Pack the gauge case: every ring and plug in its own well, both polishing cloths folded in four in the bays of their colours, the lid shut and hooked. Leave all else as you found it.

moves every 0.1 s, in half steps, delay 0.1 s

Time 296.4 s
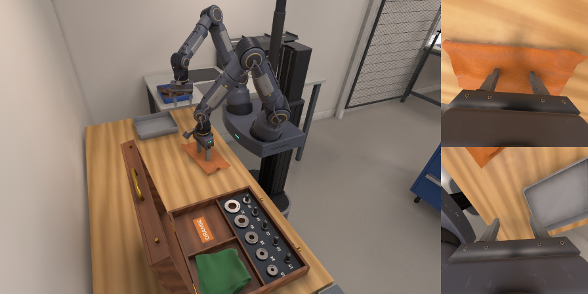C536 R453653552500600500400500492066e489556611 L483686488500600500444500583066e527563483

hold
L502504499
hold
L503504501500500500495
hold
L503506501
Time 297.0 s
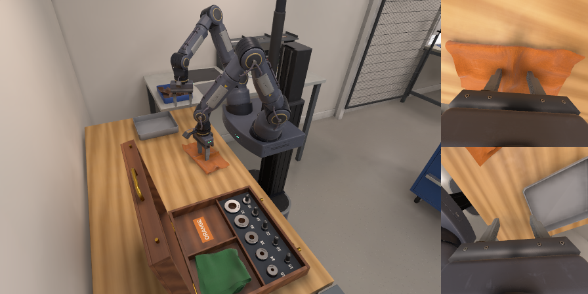C536 R453653552500600500400500492066e489556610 L483686488500600500444500583054e527563483

hold
L503504501500500500493
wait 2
L503506501
L503506501500500500494
hold
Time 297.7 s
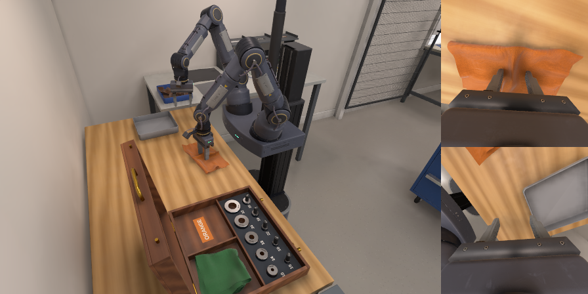C536 R454653552500600500400500492066e489556611 L483686488500600500444500583042e527563483

L503504501
hold
L503504501500500500493
L503506501
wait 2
L503504501500500500494
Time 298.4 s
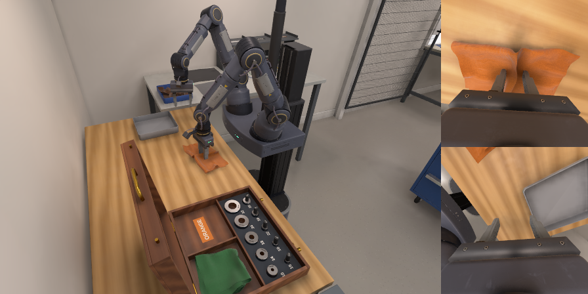C536 R453653552500600500400500492066e489556611 L483686488500600500444500583035e527563483

hold
hold
hold
L503506501500500500493
hold
hold
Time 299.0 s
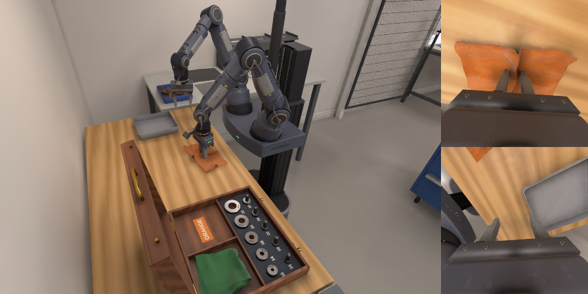C536 R453653552500600500400500492066e489556611 L483686488500600500444500583024e527563483

L503504501
L503504501500500500494
hold
hold
L501506502
L501506502500500500493
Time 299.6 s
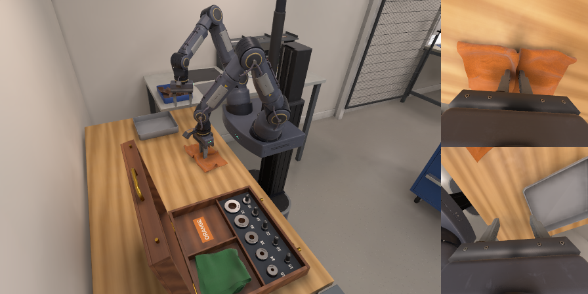C536 R453653552500600500400500492066e489556611 L483686488500600499444500583018e527563483

hold
hold
L503504501
L503504501500500500494
L502504503500500500494
hold
